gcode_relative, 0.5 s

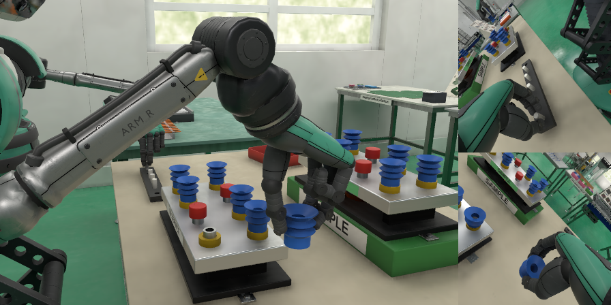R 459 -444 175, -1 1 -100, 97 23 -1, 29, tips 18 23 124, 25 66 125, 7 67 125, -10 43 56, -22 42 51. L 378 336 42, 0 -6 -100, -2 100 -6, 13, tips 15 -33 124, 23 -61 125, 6 -60 125, -10 -40 66, -21 -39 59. Base. Camera 244 -836 373, 31 92 -26, 95 -32 0

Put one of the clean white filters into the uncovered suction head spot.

T1 G91 G1 X0.0 Y0.0 Z0.0 A0.0 B0.0 C0.0 S13.4
T2 G91 G1 X-0.8 Y0.3 Z0.8 A0.0 B0.0 C0.0 S0.0
T2 M100 (thumb) -0.8 -0.5 0.2
T2 M100 (index) 0.1 7.7 0.2
T2 M100 (middle) 0.1 0.7 -0.5
